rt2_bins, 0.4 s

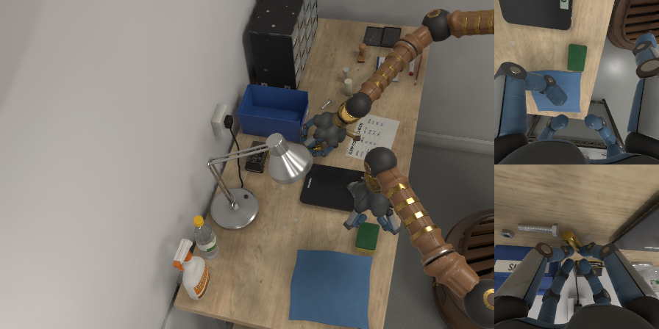R 847 8 39, 61 10 -79, 43 79 43, 21, tips 0 -20 179, 21 0 179, 0 20 179, -20 0 179. L 570 354 207, 4 0 -100, -62 -78 -2, 147, tips 0 132 168, 34 0 132, 0 -35 132, -34 0 132. Camera 495 1227 1710, 26 -53 -81, -95 -28 -13

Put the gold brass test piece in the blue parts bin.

0 126 137 128 128 128 128 229 128 129 128 128 128 128 128 128 128 128 128 128 128 128 128 128 128 128 64 128 128 128 128 128 128 128 128 128 128 128 128
